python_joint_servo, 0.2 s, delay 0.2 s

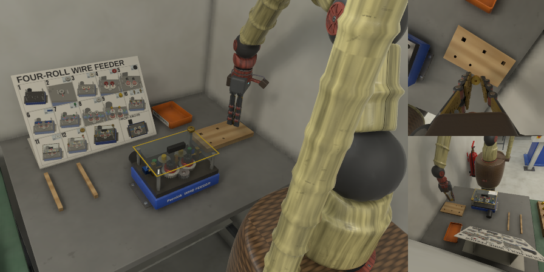R joints 17 28 34 79 0 39 -56, 630 -180 108, 1 -1 -100, 64 -77 1, 23. Torso joints 281. Base. Camera -198 441 726, 71 -42 -57, -46 -88 8
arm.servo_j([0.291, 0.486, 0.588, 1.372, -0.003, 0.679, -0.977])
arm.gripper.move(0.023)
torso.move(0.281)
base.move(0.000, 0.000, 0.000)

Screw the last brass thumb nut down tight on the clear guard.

arm.servo_j([0.183, 0.317, 0.620, 1.531, 0.000, 0.670, -1.482])
arm.gripper.move(0.013)
